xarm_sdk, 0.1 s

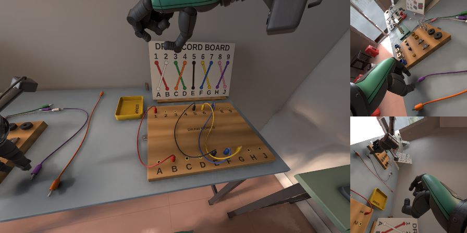R 499 -37 1102, 56 25 -79, 4 94 33, 13, tips 17 27 107, 17 68 108, 7 43 75, -10 40 66, -21 39 60. L 399 317 865, 1 0 -100, -5 -100 0, 12, tips 16 -28 124, 15 -66 125, 7 -43 74, -10 -40 66, -22 -39 60. Base. Camera 214 -18 1164, 71 -18 -69, -19 -98 6
right.set_servo_cartesian([498.8, -36.6, 1102.0, 157.7, 31.1, 165.6])
right.set_gripper_position(118)
right.move_thumb(17.5, 27.1, 106.6)
right.move_index(17.4, 67.6, 107.9)
right.move_middle(6.5, 43.4, 74.5)
right.move_ring(-10.0, 40.4, 65.7)
right.move_little(-21.2, 38.8, 59.6)
left.set_servo_cartesian([399.1, 317.4, 864.8, -179.9, -0.5, -3.1])
left.set_gripper_position(106)
left.move_thumb(15.5, -27.5, 124.2)
left.move_index(15.3, -65.9, 125.3)
left.move_middle(6.7, -43.2, 74.1)
left.move_ring(-10.1, -40.4, 65.9)
left.move_little(-21.6, -39.0, 59.8)
base.move(0.0, 0.0, 0.0)

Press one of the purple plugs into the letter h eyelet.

right.set_servo_cartesian([498.9, -36.7, 1101.8, 157.7, 31.1, 165.6])
right.set_gripper_position(119)
right.move_thumb(17.4, 27.0, 106.6)
right.move_middle(6.6, 43.4, 73.8)
right.move_ring(-10.0, 40.6, 65.8)
right.move_little(-20.9, 38.8, 59.6)
left.set_servo_cartesian([407.3, 318.5, 840.2, -180.0, -0.5, -1.6])
left.move_thumb(15.5, -27.7, 124.2)
left.move_index(15.2, -65.6, 125.3)
left.move_middle(6.6, -43.3, 74.3)
left.move_ring(-10.1, -40.4, 66.1)
left.move_little(-21.4, -39.1, 59.8)
